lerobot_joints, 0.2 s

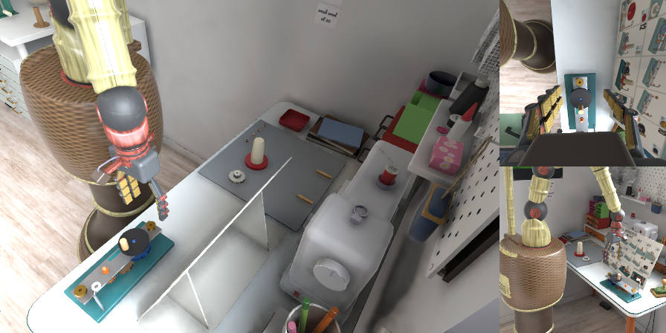R joints 32 11 38 105 2 26 -121, 422 -239 918, 0 2 -100, 100 -6 0, 90. Torso joints 287. Base. Camera 820 -559 1542, -29 64 -71, 87 48 8
{"j1.pos": 32.1, "j2.pos": 11.1, "j3.pos": 38.2, "j4.pos": 105.1, "j5.pos": 2.2, "j6.pos": 25.7, "j7.pos": -120.5, "grip.pos": 68, "t1.pos": 286.8, "forward.pos": 0.0, "left.pos": 0.0, "turn_left.pos": 0.0}

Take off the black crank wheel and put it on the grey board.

{"j1.pos": 36.6, "j2.pos": 13.5, "j3.pos": 37.8, "j4.pos": 102.5, "j5.pos": 0.6, "j6.pos": 26.3, "j7.pos": -123.6, "grip.pos": 68, "t1.pos": 286.7, "forward.pos": 0.0, "left.pos": 0.0, "turn_left.pos": 0.0}
